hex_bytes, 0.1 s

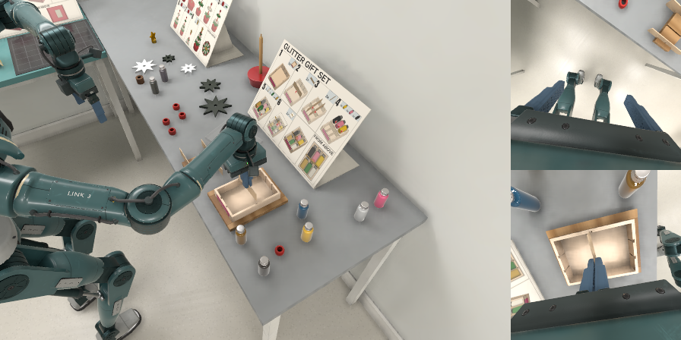R -24 785 591, 4 100 -7, -86 0 -51, 1. L -473 637 745, 0 100 0, 74 0 -67, 110. Base. Camera 868, 0 78 63, 100 0 0

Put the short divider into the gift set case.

7FA807815800800800FFF800800800800800800000800800800
